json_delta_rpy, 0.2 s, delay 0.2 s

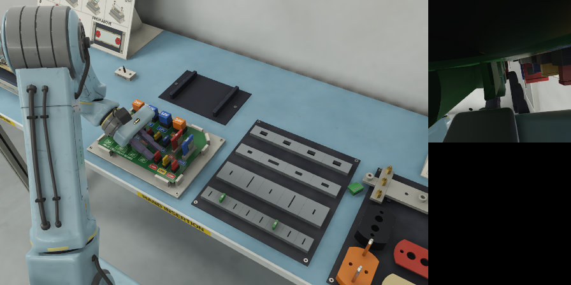R 396 123 48, -1 -86 -50, 100 -2 0, 15. Camera 12 -327 703, 55 39 -74, 53 -84 -5

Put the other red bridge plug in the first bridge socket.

{"arm": {"position": {"x": -0.8, "y": 0.0, "z": 0.1}, "grip": 0.41}}
